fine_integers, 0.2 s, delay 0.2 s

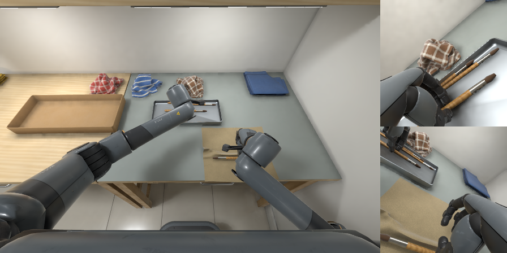R 427 -195 59, 0 0 -100, 97 -23 0, 8, tips 17 29 107, 25 64 109, 6 44 75, -13 40 67. L 663 26 21, 0 0 -100, -100 0 0, 8, tips 17 -36 122, 25 -60 124, 6 -61 123, -13 -40 63. Base. Head 0 54. Camera 123 0 629, 58 0 -81, 0 -100 0
42730,-19480,5897,-24571,-19522,-27,832,1703,2898,10744,2549,6382,10883,560,4378,7463,-1309,4007,6675,66288,2595,2148,22191,-22230,13,793,1738,-3594,12158,2471,-6005,12358,560,-6069,12350,-1318,-4035,6349,0,0,0,0,9494

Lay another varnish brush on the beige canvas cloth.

42726,-19493,5894,-24572,-19521,-27,828,1693,2842,10825,2565,6300,10910,560,4380,7474,-1325,3996,6674,64739,2635,2037,22199,-22213,-19,360,1733,-3858,12179,2475,-5865,12307,560,-5924,12314,-1320,-4135,6081,5,-1,-1,-4,9498
